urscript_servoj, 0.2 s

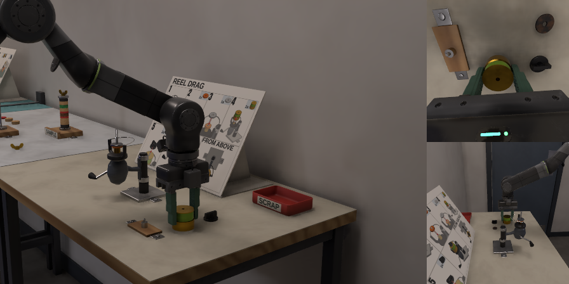R joints -6 61 55 0 63 -102, 719 8 27, 0 0 -100, 95 31 0, 48. Torso joints 488. Camera 364 -1087 469, 35 91 -23, 93 -36 1
servoj([-0.1121, 1.0723, 0.9655, -0.0013, 1.0984, -1.7784])
rq_move(144)
set_torso([0.488])

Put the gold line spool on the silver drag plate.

servoj([-0.1110, 1.0727, 0.9638, -0.0008, 1.1003, -1.7797])
rq_move(158)
